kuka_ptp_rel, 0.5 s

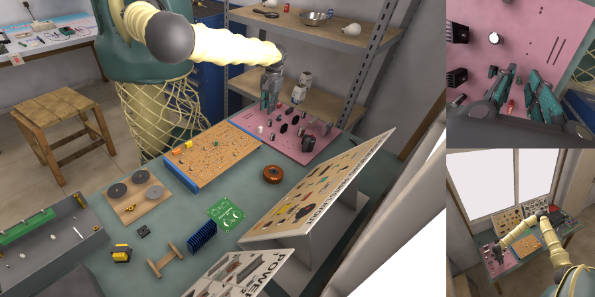R joints 108 55 58 121 90 70 5, 622 -249 46, 0 0 -100, -84 54 0, 27. Torso joints 584. Base. Camera 644 -1177 629, -18 71 -68, 97 24 0

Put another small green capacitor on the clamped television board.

PTP_REL {A1 -0.93, A2 -0.16, A3 -0.62, A4 -0.15, A5 -1.09, A6 -1.03, A7 0.30}
GRIP(25.4)
